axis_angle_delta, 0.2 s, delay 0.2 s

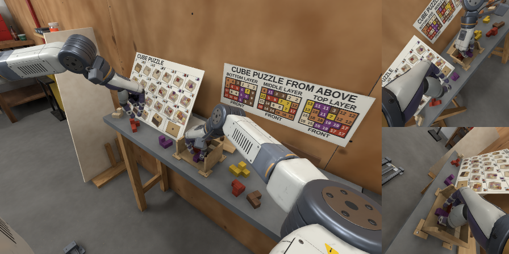R 586 82 42, 8 1 -100, 0 100 1, 15, tips 15 25 125, 15 66 126, 7 44 66, -10 42 59, -22 41 53. L 480 250 192, 0 0 -100, -94 34 0, 0, tips 15 -37 125, 16 -57 126, 6 -43 74, -10 -40 66, -21 -39 60. Camera 198 -224 516, 62 53 -59, 65 -76 0

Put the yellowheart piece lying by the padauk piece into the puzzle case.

right position: 0.0 0.0 2.1; rotation: -0.31 0.95 -0.11 0.1; gripper: 1.4; thumb: 0.0 0.2 0.0; index: -0.1 0.2 0.0; middle: 0.0 0.0 0.7; ring: 0.0 0.0 0.5; little: 0.1 -0.3 0.4
left position: 0.0 0.0 0.0; thumb: 0.0 0.0 0.0; index: 0.0 0.0 0.0; middle: 0.0 0.0 0.0; ring: 0.0 0.0 0.1; little: 0.0 0.0 0.0
